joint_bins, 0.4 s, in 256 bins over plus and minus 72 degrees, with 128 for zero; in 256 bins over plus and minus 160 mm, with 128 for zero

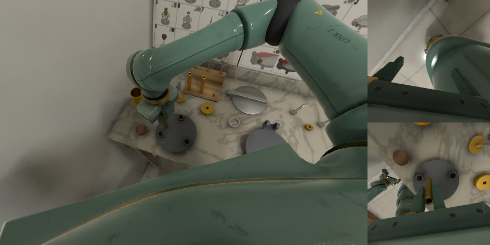R joints 94 14 -100 112 112 -97 93, 355 -6 936, 0 0 -100, 59 -81 0, 16. L joints -14 14 -27 63 15 -44 39, 119 235 468, 0 0 -100, 0 -100 0, 110. Torso joints 337. Base. Head -15 64. Camera 126 -15 1352, 42 -11 -90, -26 -97 0

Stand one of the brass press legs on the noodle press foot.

127 120 129 125 129 127 133 22 128 128 128 129 128 128 128 255 127 128 128 128 128 128
